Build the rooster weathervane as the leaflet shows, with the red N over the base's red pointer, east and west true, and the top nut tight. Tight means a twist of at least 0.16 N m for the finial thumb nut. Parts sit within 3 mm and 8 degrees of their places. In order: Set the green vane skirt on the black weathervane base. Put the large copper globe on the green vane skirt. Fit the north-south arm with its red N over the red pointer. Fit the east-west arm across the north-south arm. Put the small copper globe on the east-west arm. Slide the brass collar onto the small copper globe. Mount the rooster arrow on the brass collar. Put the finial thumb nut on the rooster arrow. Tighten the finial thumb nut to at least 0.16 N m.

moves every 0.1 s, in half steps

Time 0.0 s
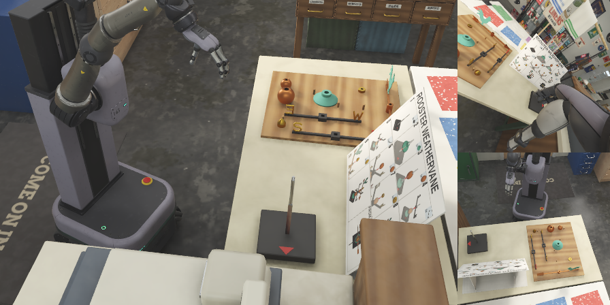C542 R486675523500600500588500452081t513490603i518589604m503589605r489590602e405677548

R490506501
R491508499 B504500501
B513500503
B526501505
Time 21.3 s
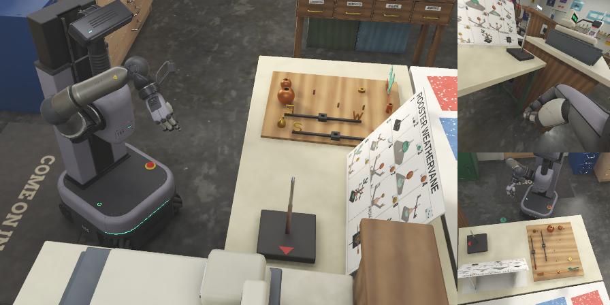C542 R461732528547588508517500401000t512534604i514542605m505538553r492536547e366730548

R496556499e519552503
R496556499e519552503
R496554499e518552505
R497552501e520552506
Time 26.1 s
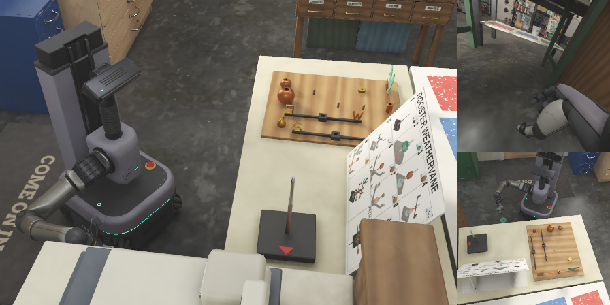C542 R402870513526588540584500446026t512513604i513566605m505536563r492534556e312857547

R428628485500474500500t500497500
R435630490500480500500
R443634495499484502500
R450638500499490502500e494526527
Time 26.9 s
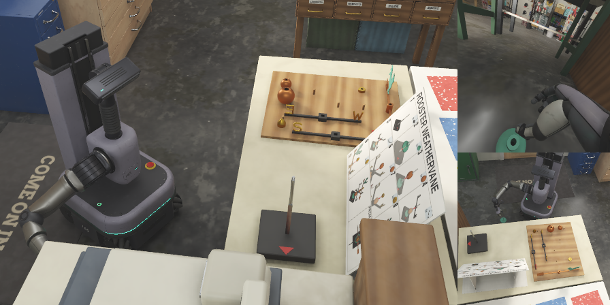C542 R385912512519588543591500460030t512510604i513568605m505536563r492534556e308869559

R479602505e512526508
R488580504e513522502
R494564501
R497540501
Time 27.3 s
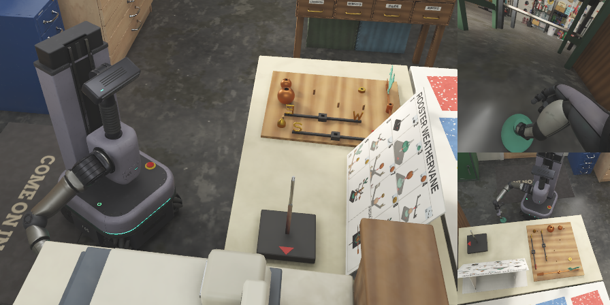C542 R382929513519588543592500460030t512510604i513568605m505536563r492534556e310873560

hold
hold
hold
R500502500500498500500
hold
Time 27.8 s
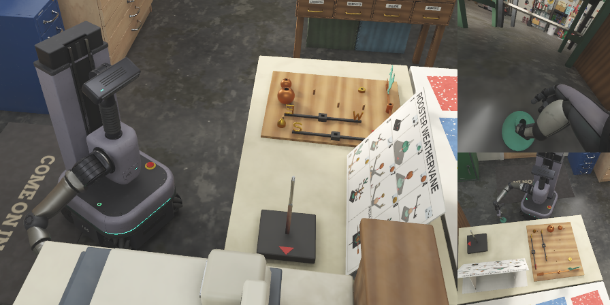C542 R381931513519588543592500460030t512510604i513568605m505536563r492534556e311874560

hold
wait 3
R498504499
R498506499
hold
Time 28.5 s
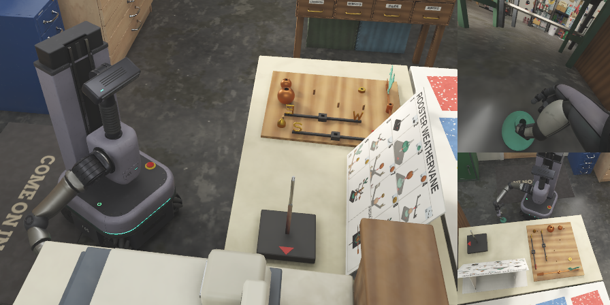C542 R381932513518588543592500460030t512510604i513568605m505536563r492534556e311874560

hold
hold
R500516500
R500532500
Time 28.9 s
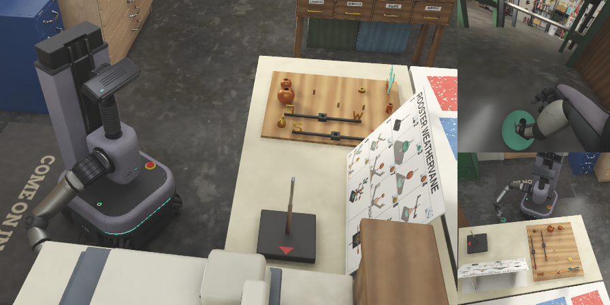C542 R381933513518588543592500460030t512510604i513568605m505536563r492534556e311874560

R500548500
R498552499e519524501
R498550499500502500500
R500542500
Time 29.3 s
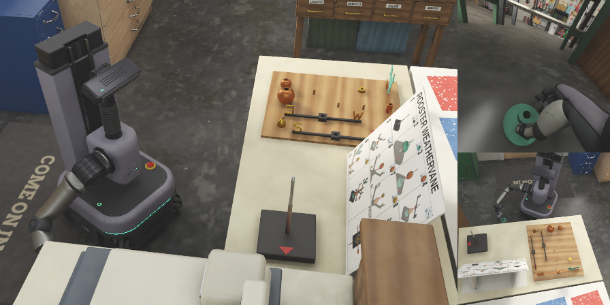C542 R381941513519588543592500460030t512510604i513568605m505536563r492534556e314878560

R502528501
hold
R500506500
Rt500505500i499496500
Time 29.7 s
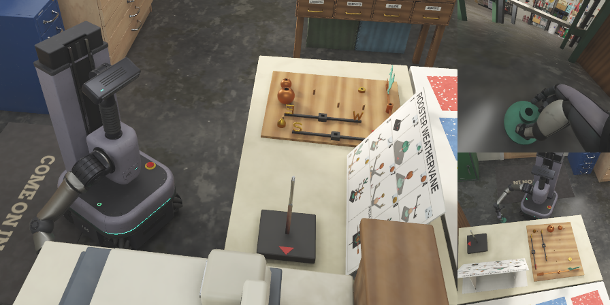C542 R381943513519588543592500460029t512510604i513568605m505536563r492534556e315879560

Rt500506500i499495500
Ri500495500
Rt500504500i500496500
Rt500504500i500496500
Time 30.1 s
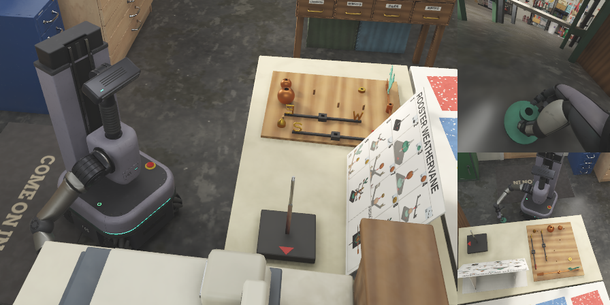C542 R381943513519588543592500460021t512516604i512562605m505536563r492534556e315879560

Ri500496500
Rt500503500i500496500
Rt500504500i500496500
Rt500501500i500499500
Rt500505499i501495499m500500499r500500499
Rt500507499i501493499m500500497r500500497
Rt501507499
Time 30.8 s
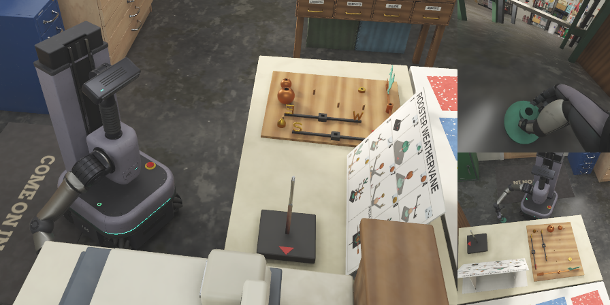C542 R381943513519588543592500460016t512519604i513559605m506536561r492534554e315879560

Rt501508499i501492499m500500497
Rm500500497r500500498
Ri501492498r500500498
R500492500m500500497r500500498
R500476500
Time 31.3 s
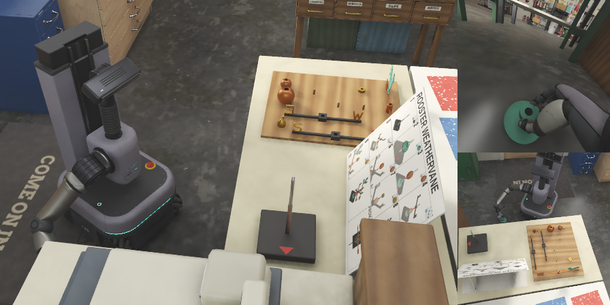C542 R381943513519588543592500460016t513519605i513558605m506536557r492534551e315879560

R498454499t501509498m500500497r500500498
R498436499e478470497
R502424497
R508416496m500501499r500501499
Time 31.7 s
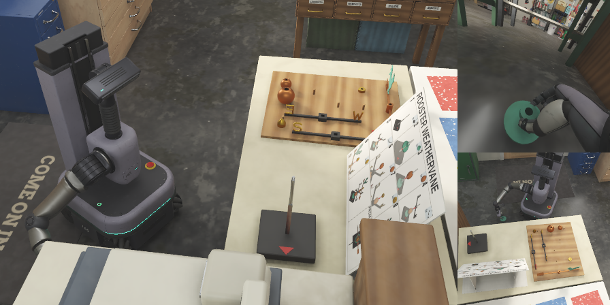C542 R381934513519588543591500459016t513519604i513558605m506536554r492534549e311875560

R515402496e482462488
R523386494e487462484
R528372490e490460479
R531364490501500498500r500501499e497460472
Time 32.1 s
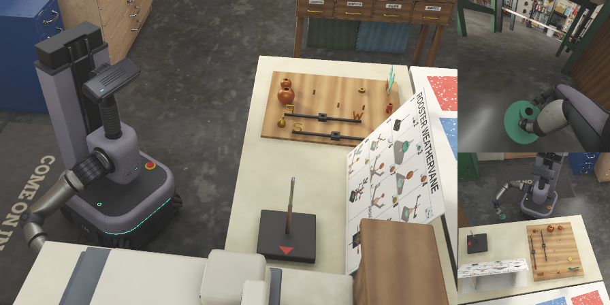C542 R385915511519588543591500459016t513519604i513559605m506537554r492535549e309869558

R531362490e502462468
R534360489501504498500
R535360487501510498500
R535360487500516500500
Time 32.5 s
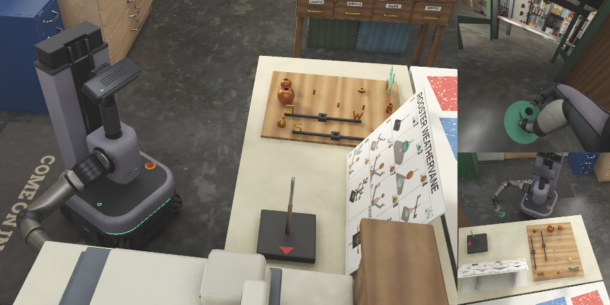C542 R391889509520588542590500456016t513519604i513559605m506537554r492536548e309862553

R536362486500522500500
R537362484500526500500
R538364482501534498500e521456459
R538364482501540498500
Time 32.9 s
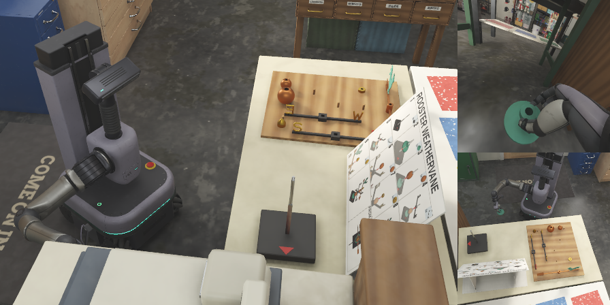C542 R398866506527588539582500443016t513519604i513559605m506537554r492536548e311855547

R537368481501546498500
R538370480499548497500
R539372481499550497500
R539372481500550500500
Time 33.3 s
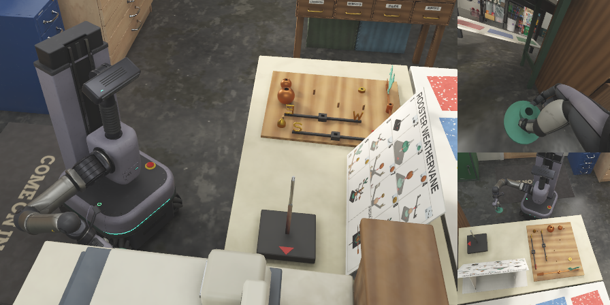C542 R405844503537588530563500422016t513519604i513559605m506537554r492536548e315846541

R538374482500550500500
R538374480500550500500
R539374481499550497500
R539374481499552497500
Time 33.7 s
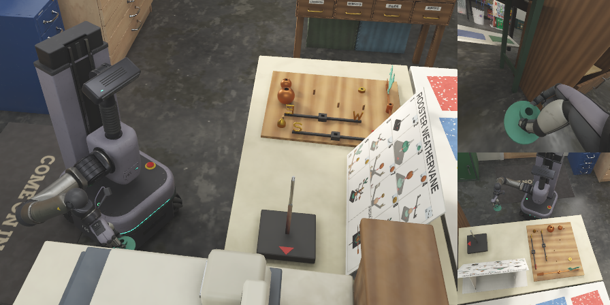C542 R411825499543588520542500409016t513519604i513559605m506537554r492536548e323831535

R538374482500552500500
R538374482500552500500
R538374482500550500500
R538374482498550499500
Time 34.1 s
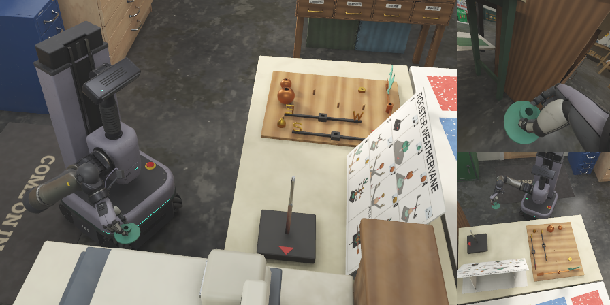C542 R417803496546588507513501401016t513519604i513559605m506537554r492536548e335813533

R538380482498548499500
R536388483498546499500
R531406487498538499500
R523428491498530499500
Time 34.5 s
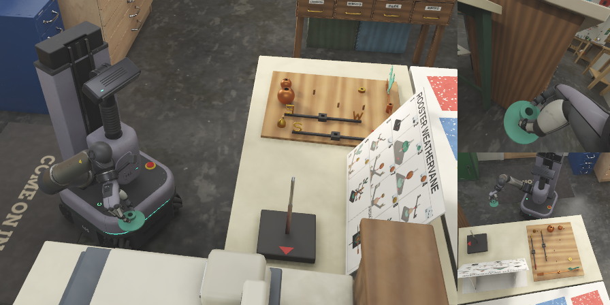C542 R424782492547588493484500401016t513519604i513559605m506537554r492536548e350795539

R513454495498520499500
R507476497
R501492498
hold
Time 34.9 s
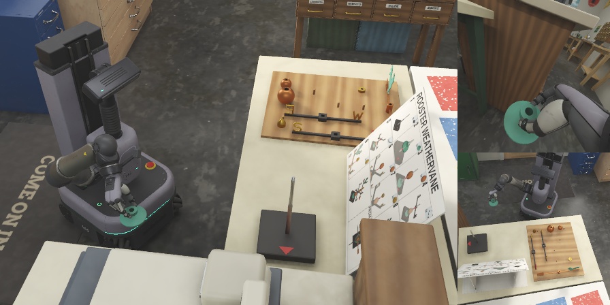C542 R426778492546588490478500402016t513519604i513559605m506537554r492536548e356790542

hold
hold
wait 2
R496502499
hold
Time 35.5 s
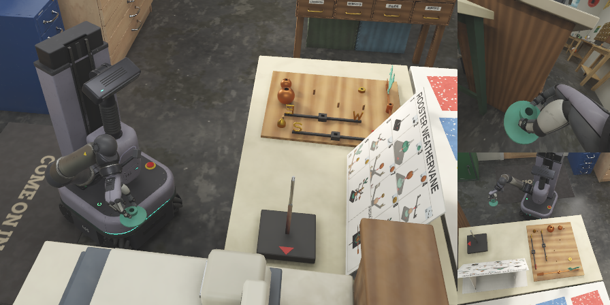C542 R426778491546588489478500402016t513519604i513559605m506537554r492536548e356790542

hold
R496500499
R497496501e517494497
R497488501e518486498
R497480501e516478498
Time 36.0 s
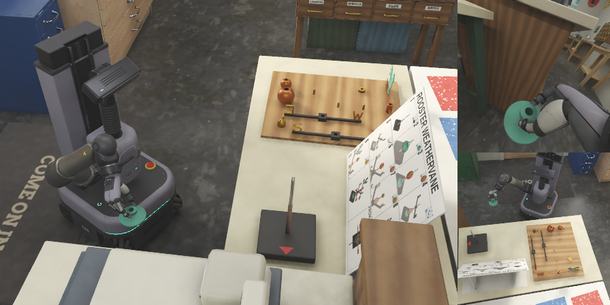C542 R426777491546588489478500402016t513519604i513559605m506537554r492536548e356790541

R497472501e514468500
R497464501e514458500
R497456501e515450503
R497448501e518444505
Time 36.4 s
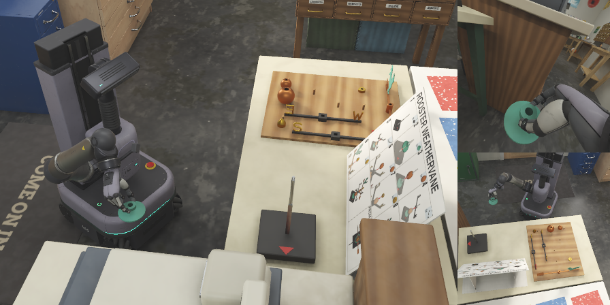C542 R426772491546588489478500402016t513519604i513559605m506537554r492536548e356784541

R497440501e523440508
R497444501e521442505
R497448501e519444503
R497452501e516446501
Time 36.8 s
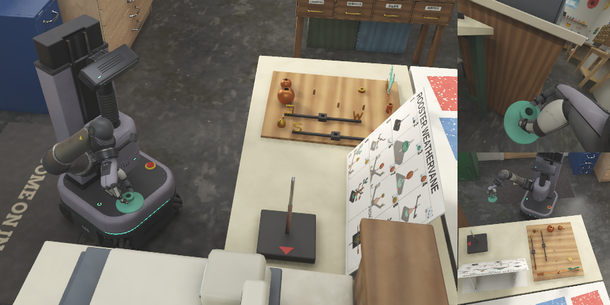C542 R426761491546588489478500402016t513519604i513559605m506537554r492536548e357775542

R497452501e516446501
R497450501e516446501
R497452501e514446500
R496452499e516446501
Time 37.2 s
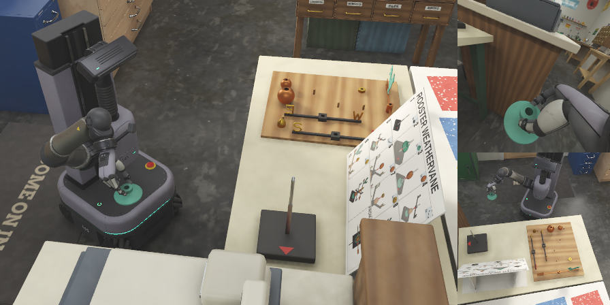C542 R426754491546588489478500402016t513519604i513559605m506537554r492536548e357767542

R497452501e516446501
R497452501e516446501
R497450501e518444502
R497450501e518444502
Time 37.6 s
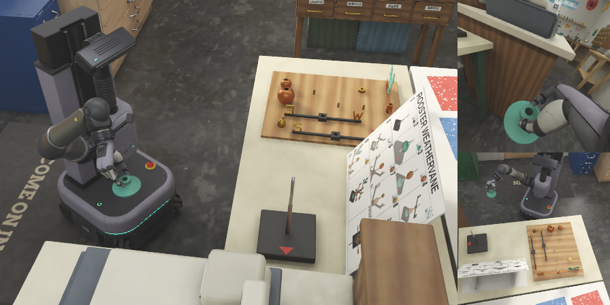C542 R426745491546588489478500402016t513519604i513559605m506537554r492536548e357758542

R496450499e518444502
R496450502e518444502
R497454501e514448500
R497452501e518446502
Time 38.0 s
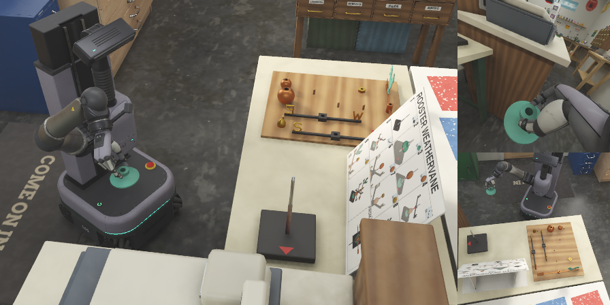C542 R426736491546588489478500402016t513519604i513559605m506537554r492536548e357750542

R497454501e516448501
R496452499e518446502
R494452501e518446502
R496454499e516448501
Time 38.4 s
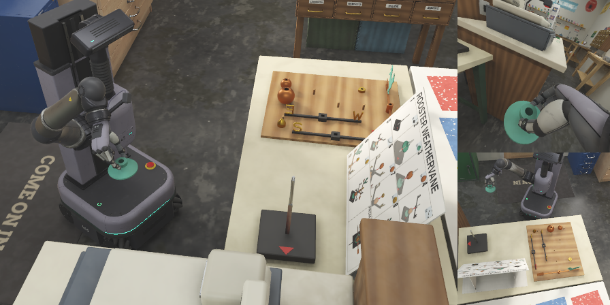C542 R426727491546588489478500402016t513519604i513559605m506537554r492536548e357742542

R497454501e516448501
R497454501e519446501
R497452501e519446503
R497452501e519446503
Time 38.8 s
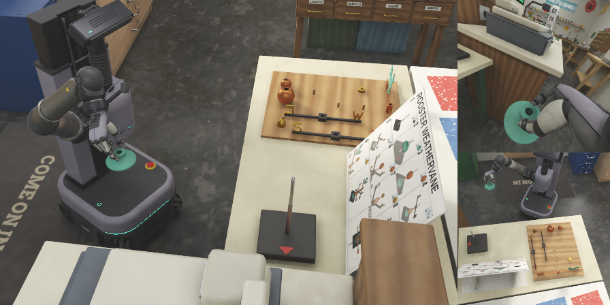C542 R426720491546588489478500402016t513519604i513559605m506537554r492536548e357733542

R497452501e519446503
R496452502e521446502
R494452501e521446502
R496454499e519446501
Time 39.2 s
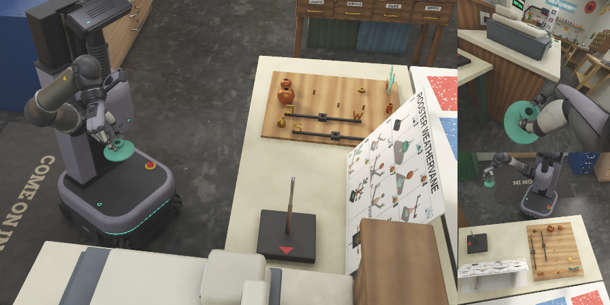C542 R426711491546588489478500402016t513519604i513559605m506537554r492536548e357725542

R496454499e517446500
R497452501e519444501
R497450501t500508498e521444502
R497450501e519444503
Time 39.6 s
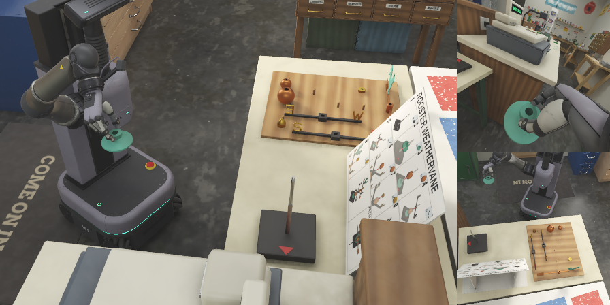C542 R426703491546588489478500402016t513519604i513559605m506537554r492536548e357717542

R494452501e519444503
R494454501e519446503
R494454501e521448502
R497454501e521448502
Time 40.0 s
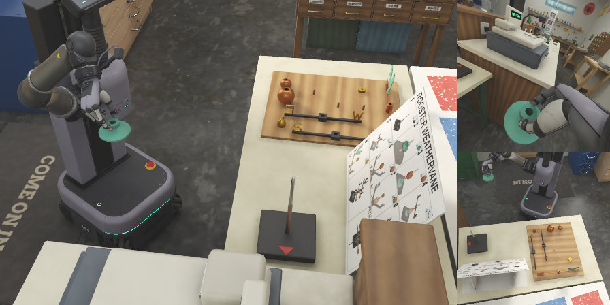C542 R426694491546588489478500402016t512519604i513558605m506537554r492536548e356709542

R497452501e522446503
R496454499e521446502
R496454499e521446502
R496456499e519446501
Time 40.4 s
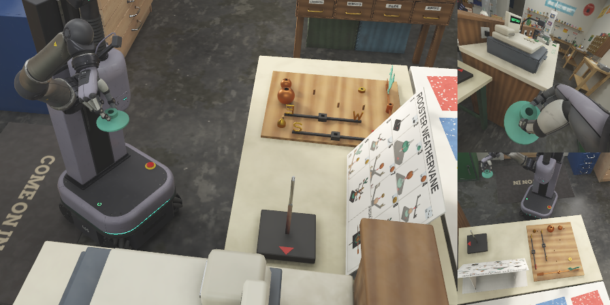C542 R426687491546588489478500402016t512519604i513558605m506537554r492536548e356700542

R496458502e517448500
R496464502e514450497
R494470501e514458497
R496478499e517468500
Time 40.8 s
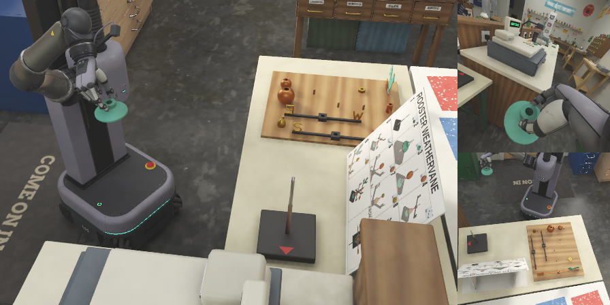C542 R426680492546588489478500402016t512519604i513558605m506537554r492536548e355693541

R496488499e521480502
Re522488503
hold
hold
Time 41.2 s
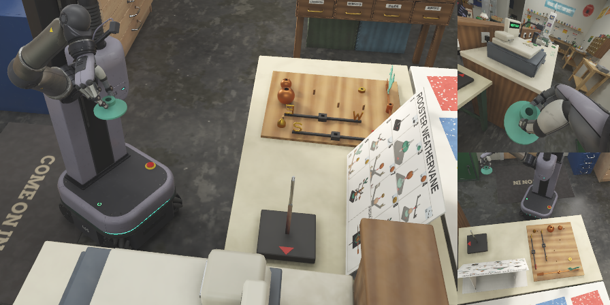C542 R426678491546588489478500402016t512519604i513558605m506537554r492536548e355691541

B502499501
B510498504
B521497509
B532495514
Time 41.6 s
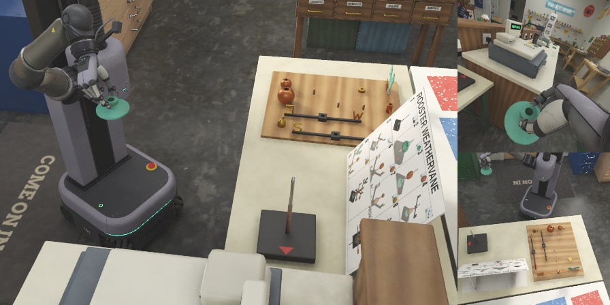C542 R428677490547588490479500402016t512519604i513558605m506537554r492536548e359691538

B542493519
B551492523
Rt502508499 B559491526
B564491528
